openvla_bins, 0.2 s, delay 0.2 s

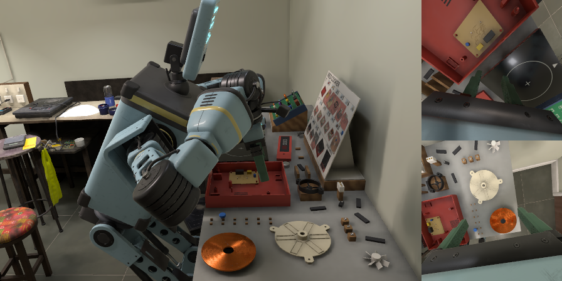R 129 61 876, 29 88 36, -6 40 -92, 110. L 161 14 1359, 7 91 40, -48 -32 82, 44. Base. Camera 673, -7 -92 -39

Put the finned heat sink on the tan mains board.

128 128 128 128 128 128 255 147 119 146 125 82 106 101 128 128 128
